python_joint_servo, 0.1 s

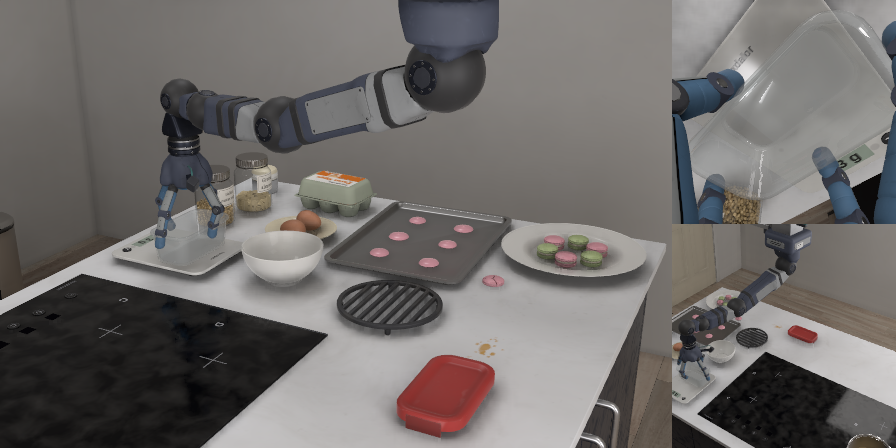R joints -81 63 36 -1 -99 -14, 95 577 67, 0 0 -100, -9 100 0, 79, tips 0 -49 146, 91 0 144, 0 46 147, -92 0 144. Torso joints 421. Base. Camera -1037 -507 651, 78 52 -35, 55 -84 -1
arm.servo_j([-1.406, 1.097, 0.631, -0.009, -1.731, -0.242])
arm.gripper.move(0.079)
arm.move_thumb(0.000, -0.049, 0.146)
arm.move_index(0.091, 0.000, 0.144)
arm.move_middle(0.000, 0.046, 0.147)
arm.move_ring(-0.092, 0.000, 0.144)
torso.move(0.421)
base.move(0.000, 0.000, 0.000)

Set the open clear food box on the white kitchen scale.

arm.servo_j([-1.406, 1.098, 0.622, -0.010, -1.722, -0.242])
arm.gripper.move(0.080)
arm.move_thumb(0.000, -0.050, 0.146)
arm.move_index(0.091, 0.000, 0.145)
arm.move_middle(0.000, 0.047, 0.146)
arm.move_ring(-0.092, 0.000, 0.145)
